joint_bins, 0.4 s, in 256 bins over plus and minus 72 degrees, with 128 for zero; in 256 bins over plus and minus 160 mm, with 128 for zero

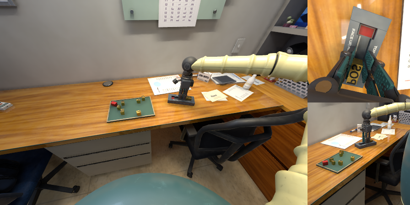R joints 118 44 62 106 107 77 -25, 724 -185 50, 1 0 -100, 99 -16 0, 26. Torso joints 425. Camera 134 2 510, 74 2 -67, 3 -100 0

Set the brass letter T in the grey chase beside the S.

128 128 128 128 128 128 128 92 128
